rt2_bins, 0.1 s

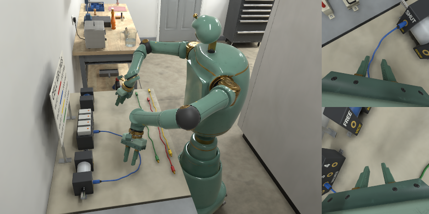R 521 -182 948, 37 -14 -92, -70 -70 -17, 34. L 511 311 947, 26 38 -89, 73 -68 -8, 34. Base. Camera 588 1164 1843, -20 -80 -57, -98 20 5

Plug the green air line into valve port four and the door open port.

0 118 112 128 126 130 115 175 118 123 128 127 127 142 175 128 128 128
